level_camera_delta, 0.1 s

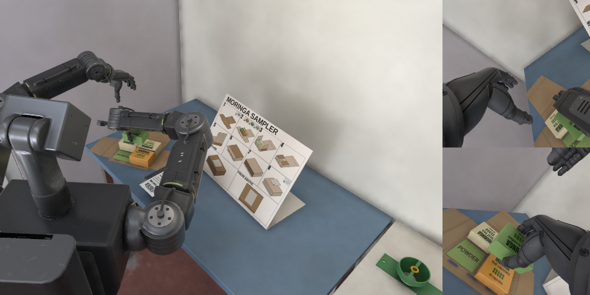R -299 784 1068, -2 98 22, 22 -21 95, 53, tips 13 7 105, 17 73 105, 4 73 105, -11 73 102, -24 73 91. L -324 640 1118, 3 98 19, -51 18 -84, 70, tips 13 2 105, 17 -80 106, 4 -81 106, -10 -81 102, -23 -82 89. Base. Camera 1709, 2 62 79, 100 -4 0

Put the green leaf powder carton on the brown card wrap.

R444536495496504500485t499517499i500491500m500496500r500499500l500499500 L500500500500500500501t500500500m500501500r500500500l500499500 B500500500
